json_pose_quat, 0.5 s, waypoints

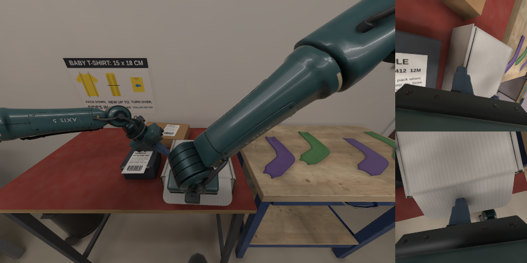R 358 7 82, 41 -2 -91, -4 -100 0, 0. L 512 123 95, 19 -54 -82, -3 -84 55, 0. Base. Head 0 32. Camera 118 0 430, 85 0 -52, 0 -100 0
{"right": {"position": [0.358, 0.007, 0.082], "rotation": [0.006, 0.977, -0.020, 0.211], "gripper": 0.000}, "left": {"position": [0.512, 0.123, 0.095], "rotation": [0.285, 0.954, 0.013, 0.097], "gripper": 0.000}, "base": [0.000, 0.000, 0.000], "head": [0.001, 0.551]}

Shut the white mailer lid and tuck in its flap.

{"right": {"position": [0.368, 0.008, 0.073], "rotation": [0.005, 0.964, -0.017, 0.264], "gripper": 0.002}, "left": {"position": [0.512, 0.123, 0.091], "rotation": [0.282, 0.955, 0.013, 0.093]}, "head": [0.003, 0.553]}
